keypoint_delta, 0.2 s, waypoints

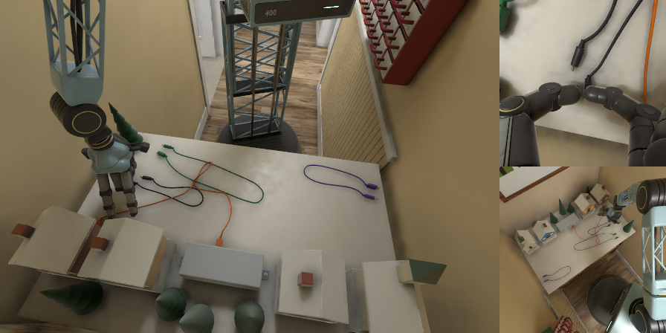R -359 644 370, 0 100 -1, 12 -1 -99, 3, tips 0 -15 158, 30 125 157, 0 12 160, -30 125 157. Base. Camera 676, 2 84 54, 100 -2 0

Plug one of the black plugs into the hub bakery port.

R500506500501500496499500504t500504500i500499500m500495500r500499500 B500500500
